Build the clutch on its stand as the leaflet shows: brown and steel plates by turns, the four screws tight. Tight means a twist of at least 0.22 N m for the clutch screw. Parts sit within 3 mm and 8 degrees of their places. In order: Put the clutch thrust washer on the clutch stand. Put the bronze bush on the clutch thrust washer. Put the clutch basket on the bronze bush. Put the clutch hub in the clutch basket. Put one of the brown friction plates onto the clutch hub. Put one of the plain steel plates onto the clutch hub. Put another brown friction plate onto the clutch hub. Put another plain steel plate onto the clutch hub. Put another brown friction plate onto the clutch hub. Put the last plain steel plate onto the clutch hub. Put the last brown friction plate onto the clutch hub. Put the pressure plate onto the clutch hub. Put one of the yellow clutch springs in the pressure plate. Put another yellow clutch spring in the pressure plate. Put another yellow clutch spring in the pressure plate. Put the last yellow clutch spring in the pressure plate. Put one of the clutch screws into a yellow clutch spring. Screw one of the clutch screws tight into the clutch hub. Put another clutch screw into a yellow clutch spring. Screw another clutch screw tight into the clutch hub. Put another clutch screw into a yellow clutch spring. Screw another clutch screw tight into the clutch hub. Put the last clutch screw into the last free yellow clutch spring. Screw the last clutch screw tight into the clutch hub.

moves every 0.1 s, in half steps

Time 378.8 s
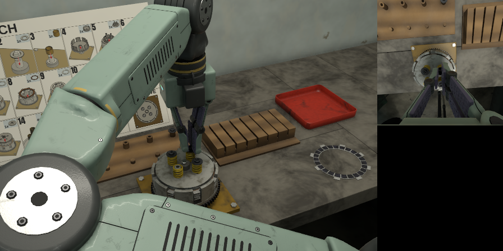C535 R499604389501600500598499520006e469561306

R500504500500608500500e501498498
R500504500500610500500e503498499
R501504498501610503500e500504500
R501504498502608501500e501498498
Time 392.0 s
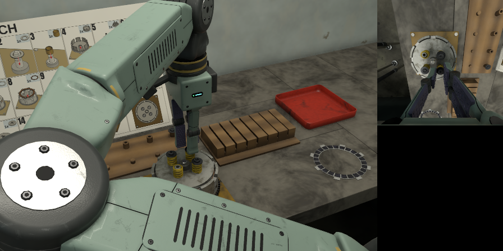C535 R499604389500600500464500593016e471554303

R501504498500502500484
R501502498
R500504500
hold
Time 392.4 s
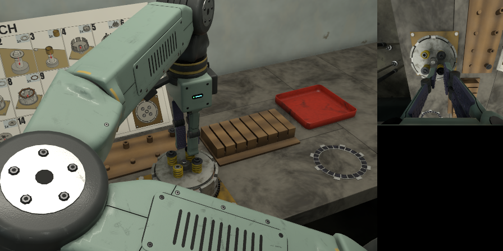C535 R499604389500600501465499594016e471555303

hold
hold
hold
hold
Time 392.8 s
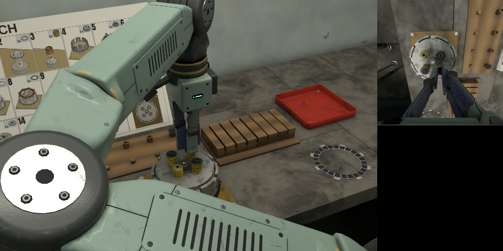C535 R499604389500600501465499594008e471555303

R500502500498524499500
R500502500498552499500
R498502499500578500500
R498502499500596500500
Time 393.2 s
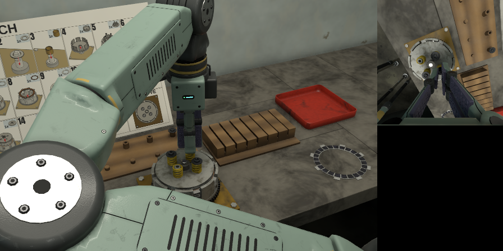C535 R499604389500600500508500600006e470558304

R498502499500606500500e494522506
R497502501500608500500e497510503
R499502502500608500500e497508503
R499502502500606500500e500498500
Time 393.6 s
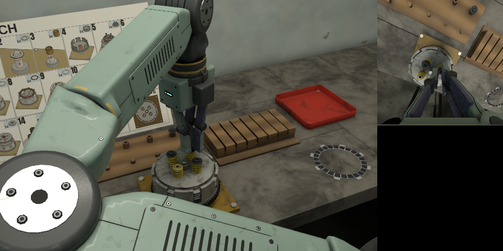C535 R499604389501600500577500564006e469562306

R499502502500608500500
R500502500500606500500e501498498
R500502500500608500500e500498500
R500502500500610500500e501496498
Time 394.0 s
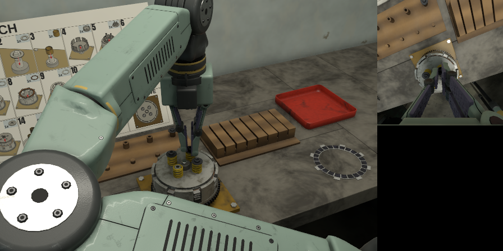C535 R499604389501600500600499490006e469561306

R500502500500606500500e500498500
R500502500500608500500e499504502
R502502501500608500500e502498501
R502502501500608500500
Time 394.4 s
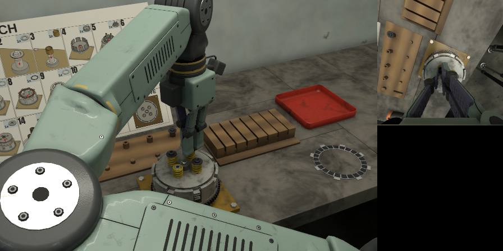C535 R500604389501600500562500421006e469561306

R500502500502606501500e501496498
R501502498502606501500e499498497
R501504498500606500500e501496498
R500504500500610500500e502498501
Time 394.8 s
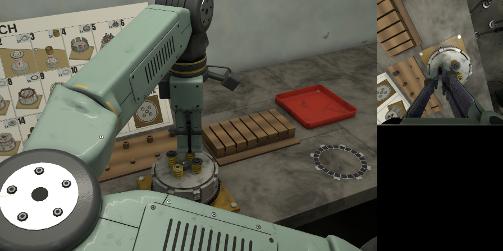C535 R500604389501600500488500401006e469561306

R501504498500606500500e499506502
R501504498500608500500e501500498
R501504498500610500500
R500500500500472500500e497504501
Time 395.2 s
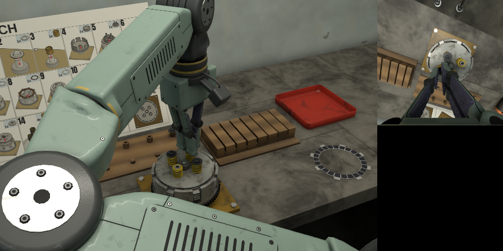C535 R500604389501600500426501432007e469562306

hold
hold
hold
hold
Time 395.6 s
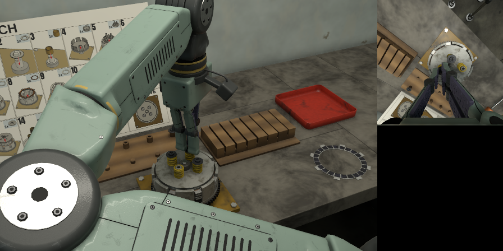C535 R500604389501600500452501412006e469562306

R501500498500500500515
R501498498500500500510
R501494498
R500490500500496500500
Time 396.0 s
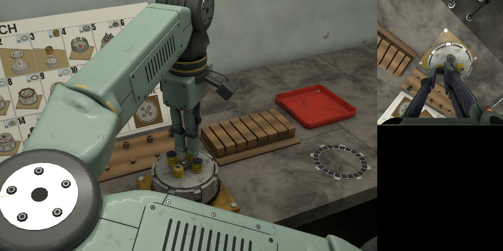C535 R500603389500600500452501412016e469561306

R499492502500478500500
R500498500498454499500
R498500499498428499500
R498500499500412500500
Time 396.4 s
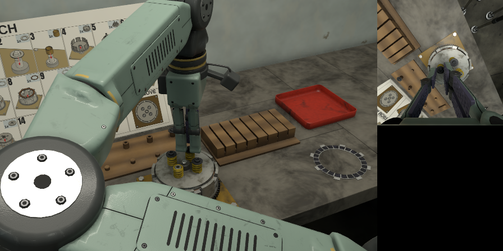C535 R500603389501600500490500401016e470558305

R500500500500402500500
R500500500500400500500
R498498499500402500500e504490493
R500500500500402500500
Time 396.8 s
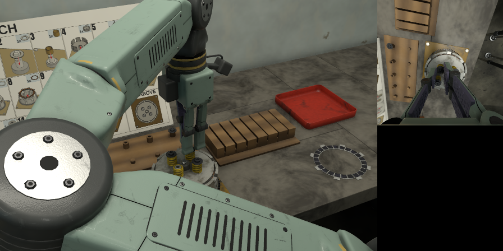C535 R500603389501600500559500420016e472552304

R500500500500400500500e500504500
R500498500500402500500e501500498
R500500500501402498500e496510501
R500500500498402499500e500500500
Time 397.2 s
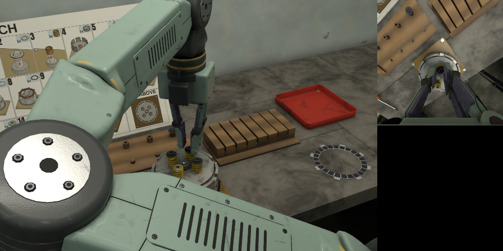C535 R499602389501600500598499480016e472552303

R500502500498400499500e499500502
R500502500500400500508e501498498
R500500500500400500500e498504499
R498500499498400499500e500502500
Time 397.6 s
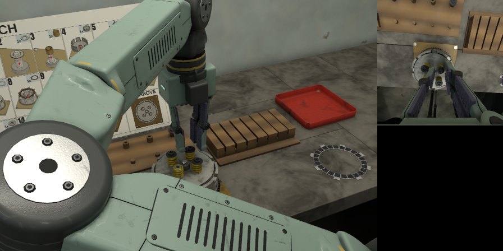C535 R499603389501600500586499551025e472552303

R500500500498402499500e503494499
R501500498500404500500e500500500
R501500498500420500500
R500500500500440500500
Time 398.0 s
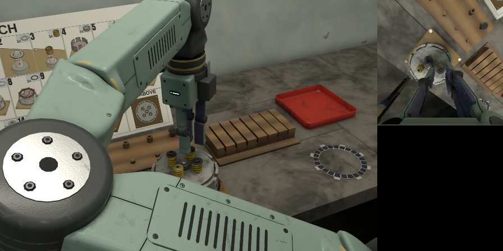C535 R499603389501600501538499593024e472552303

R500502500498466499500e504492499
hold
R500502500500498500500
hold
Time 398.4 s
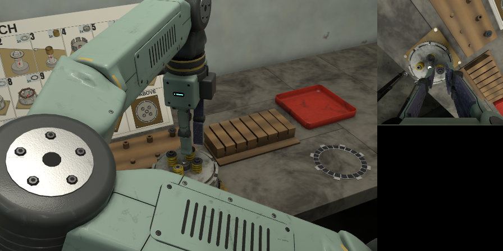C535 R499603389501600500528500596024e473550303

hold
hold
R500502500
R500504500
R500506500
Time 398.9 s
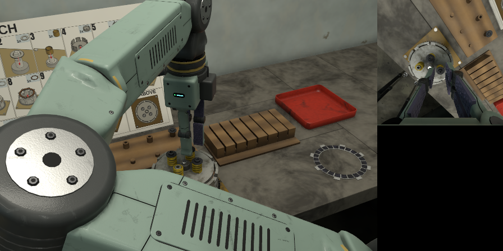C535 R499604389501600500529500596024e473550303

R500508500
R500508500
R500508500
R500506500
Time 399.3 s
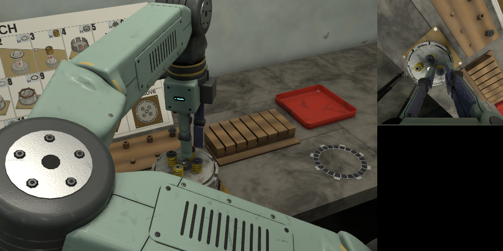C535 R499605389501600500529500596024e472551303

hold
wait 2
R500500500500500500476
hold
hold
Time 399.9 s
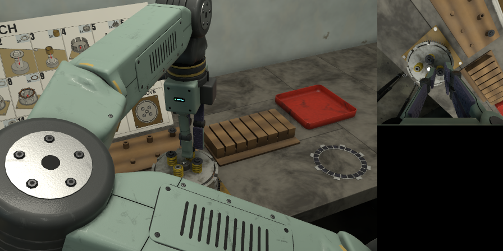C535 R499605389501600500529499596019e472551303

hold
hold
hold
hold
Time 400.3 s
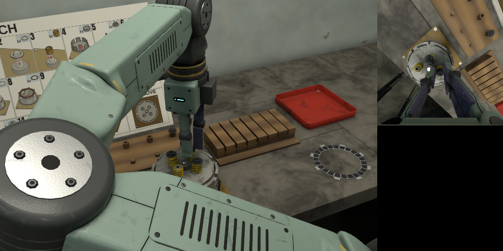C535 R499605389501600500529499596018e472551303

hold
hold
hold
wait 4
R500500500500508500500
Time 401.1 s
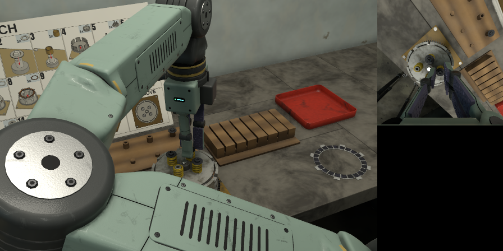C535 R499605389501600500529499596017e472551303

R500500500500516500500
R500500500500520500500
R500500500500518500500
R500500500500494500500
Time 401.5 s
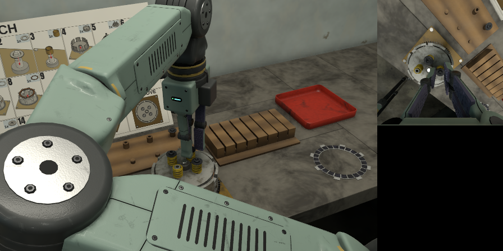C535 R499605389501600500539499592017e472553303

R500500500500486500500
hold
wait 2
R501500498500504500500
R501500498500508500500
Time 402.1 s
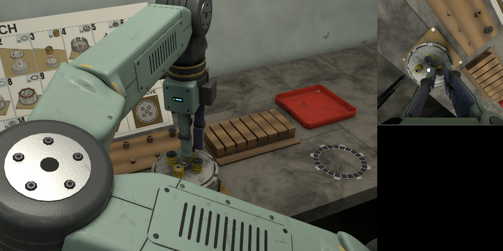C535 R499605389501600500535499594017e472552303

R501500498498508499500
R501500498498508499500
R501500498500510500500
R501500498500510500500
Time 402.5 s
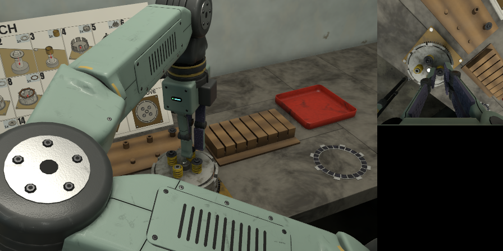C535 R499605389501600500541499591017e472553303

R500500500500510500500
R500500500500510500500
R500500500500512500500
R500500500500510500500
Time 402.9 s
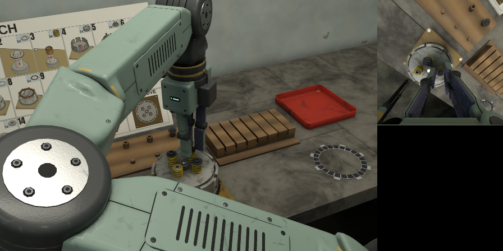C535 R499605389501600500547499588017e471553303

R500500500500510500500
R500500500500510500500
R500500500500510500500
R500500500500510500500
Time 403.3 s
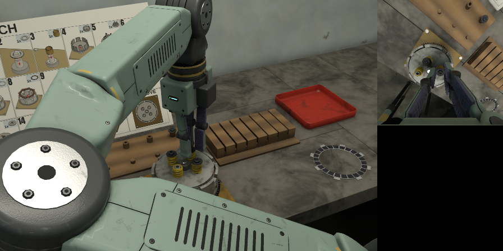C535 R499605389501600500552499585017e471554303

R500500500500510500500
R500500500500508500500
R498500499500508500500
R498500499500508500500
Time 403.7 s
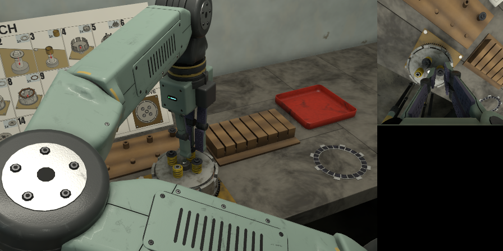C535 R500605389501600500557499582017e471555303

R498500499500506500500
R498500499500506500500
hold
R498500499500504500500
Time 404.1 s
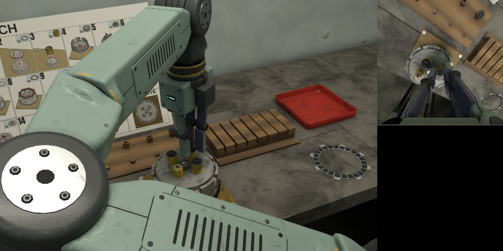C535 R499605389502600500559499580017e471555303

hold
R498500499499504502500
hold
hold
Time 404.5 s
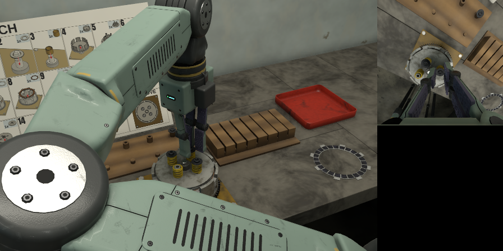C535 R500605389501600500561499579017e471555304

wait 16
R498500499500502500500
R498500499500504500500
hold
hold
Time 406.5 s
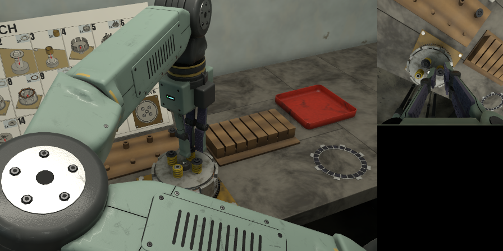C535 R499605389502600500562499579017e471555304

R500500500500504500500
hold
R500500500499504502500
R500500500499504502500
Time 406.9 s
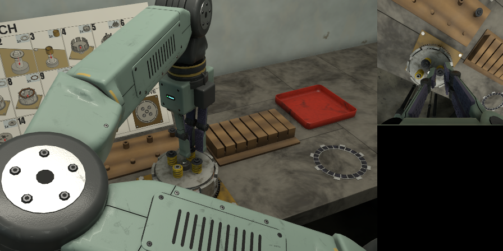C535 R500605389501600500563499577017e471555304

R500500500500504500500
R500500500500504500500
hold
R498500499500504500500
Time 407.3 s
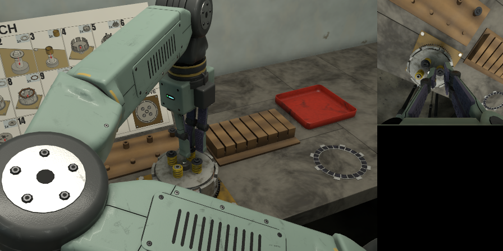C535 R500605389501600500565499576017e471555304

hold
R500500500500504500500
hold
R500500500500504500500
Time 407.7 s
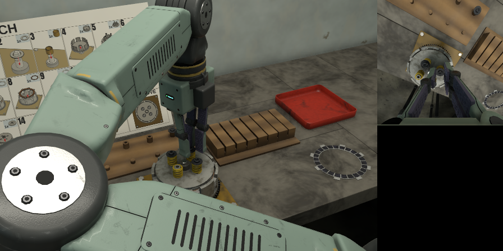C535 R500605389501600500566499575017e471556304

hold
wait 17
R500500500500502500500
R500500500500504500500
hold
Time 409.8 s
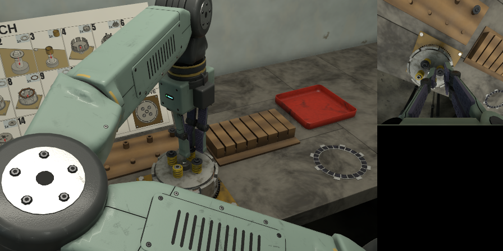C535 R500605389501600500567499574017e471556304

R500500500500504500500
hold
R500500500500504500500
hold
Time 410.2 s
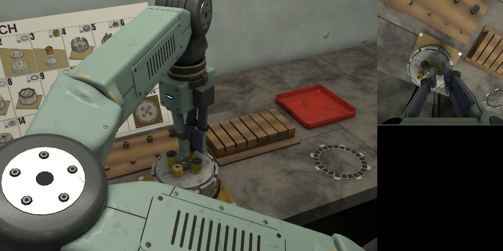C535 R500605389501600500568499573017e471556304

R500502500502504501500
R500500500502504501500
R500500500500504500500
hold
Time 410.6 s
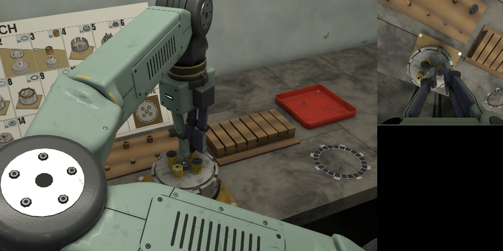C535 R500605389501600500570499572017e470556304

R500500500500504500500
hold
R499500502500504500500
R499500502500504500500
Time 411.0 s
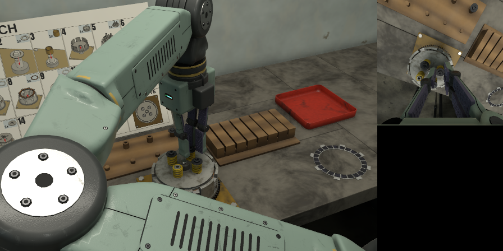C535 R500605389501600500571499571017e470556304

R500500500500504500500
hold
hold
hold
hold
hold
hold
hold
hold
hold
hold
hold
hold
hold
hold
hold
hold
hold
R499500502
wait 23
R500500500
hold
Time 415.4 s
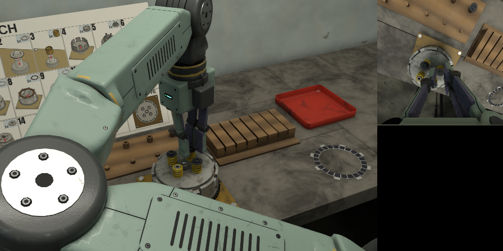C535 R500605389501600500571499570017e470556304

R500500500500504500500
hold
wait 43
R500500500500502500500
hold
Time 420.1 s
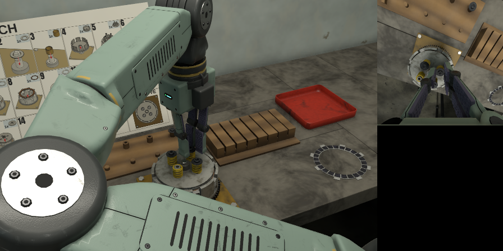C535 R500605389501600500573499569017e470557304

R500500500500504500500
hold
R497500501500504500500
hold
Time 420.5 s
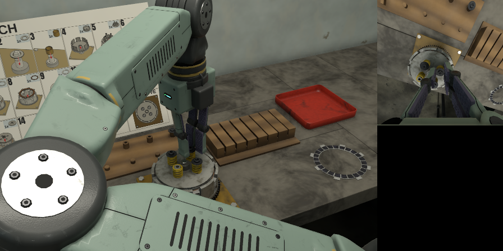C535 R500605389501600500574499567017e470557304

hold
R498500499502502501500
hold
R500500500500502500500
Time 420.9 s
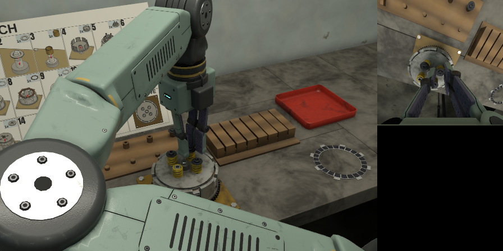C535 R499605389501600500575499567017e470557304

hold
R499500502500502500500
hold
R499500502500502500500
R500500500500504500500
hold
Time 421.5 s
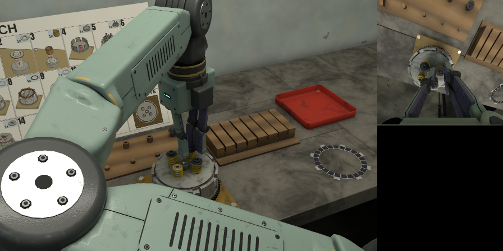C535 R499605389501600500575499566017e470557304

R499500502500504500500
hold
hold
R499500502502504501500
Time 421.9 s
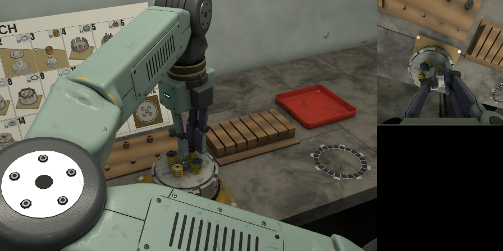C535 R499605389501600499576499565017e470557305

hold
hold
R499500502500504500500
hold
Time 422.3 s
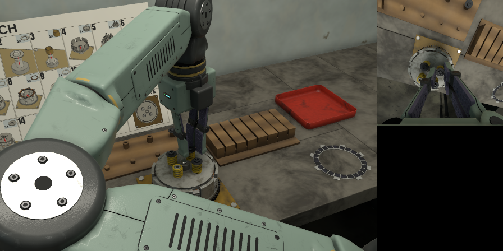C535 R499605389501600500578499563017e470557304

hold
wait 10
R499500502502500501514
R499500502502500501504
hold
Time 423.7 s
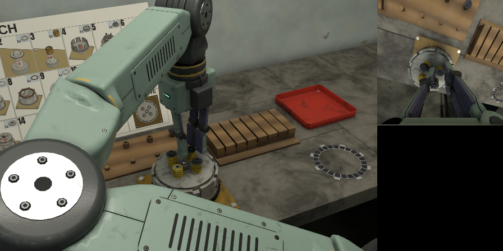C535 R499605389501600500578499563022e470557304

hold
hold
R501498498500488500500
R501498498498472499500
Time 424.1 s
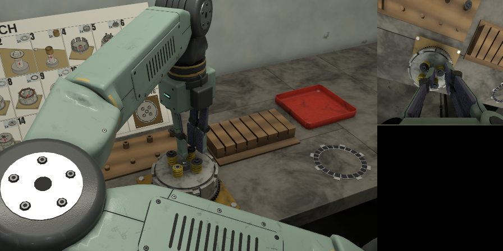C535 R499605389501600500576499565021e470557304

R501498498498452499500
R500500500500436500500
R500500500500438500500
R500500500500448500500e505486497
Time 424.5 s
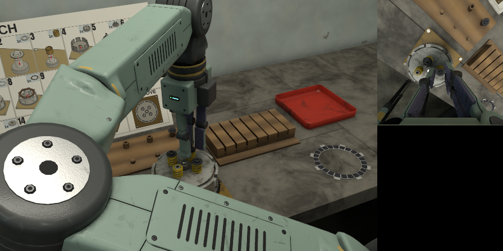C535 R499605389501600500543499590021e472552303

R500500500500468500500
R500500500500488500500
hold
hold
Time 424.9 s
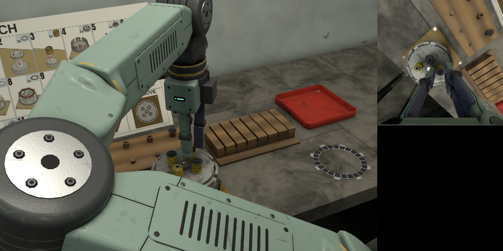C535 R499605389501600500530500595021e472551303

hold
R500498500500500500479
hold
hold
hold
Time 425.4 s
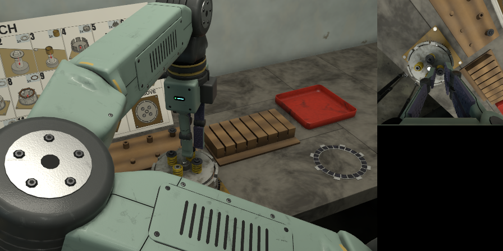C535 R499605389501600500530500595019e472551303

hold
hold
hold
hold
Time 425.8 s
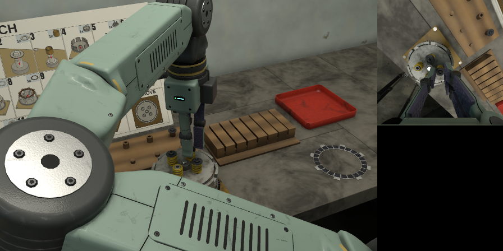C535 R499605389501600500530500595018e472551303

hold
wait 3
R500500500500504500500
R500500500500506500500
R500500500500506500500
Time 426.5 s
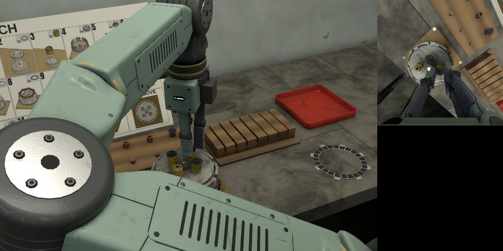C535 R499605389501600500532500595018e472551303

R500500500500508500500
R500500500500508500500
R500500500500508500500
R500500500500508500500
